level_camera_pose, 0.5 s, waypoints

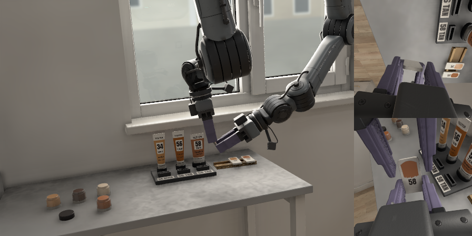R 110 323 1089, -87 49 0, 1 0 100, 33. L 83 290 1090, 16 99 0, 1 0 100, 47. Base. Camera 1211, -2 20 98, 100 8 0
R527581522413549500501500600033 L521572522516599500501500600047 B500500500

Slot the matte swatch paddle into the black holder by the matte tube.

R527581522413550501501500600047 L521574522516599500501499600023
